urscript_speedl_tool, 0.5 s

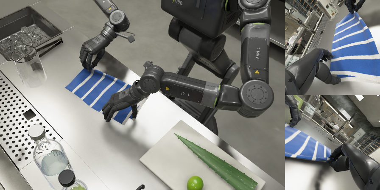R -210 832 819, -32 90 -31, -65 -44 -62, 0, tips 16 44 122, 21 57 125, 4 56 125, -13 53 122, -28 55 109. L -73 847 595, -2 99 -10, 100 1 -7, 75, tips 15 -2 125, 21 -93 125, 4 -92 126, -12 -92 122, -28 -92 108. Camera 862, 0 78 63, 100 0 0

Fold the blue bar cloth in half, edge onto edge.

speedl(in_tool([0.000, 0.000, 0.000, 0.00, 0.00, 0.00]), a=5) # right
rq_move(254) # right
set_thumb([0.000, 0.000, 0.000]) # right
set_index([0.000, 0.000, 0.000]) # right
set_middle([0.000, 0.000, 0.000]) # right
set_ring([0.000, 0.000, 0.000]) # right
set_little([0.000, 0.000, 0.000]) # right
speedl(in_tool([-0.008, -0.006, 0.000, 0.03, 0.00, 0.17]), a=5) # left
rq_move(57) # left
set_thumb([0.000, 0.000, 0.000]) # left
set_index([0.000, 0.000, 0.000]) # left
set_middle([0.000, 0.000, 0.000]) # left
set_ring([0.000, 0.000, 0.000]) # left
set_little([0.000, 0.000, 0.000]) # left
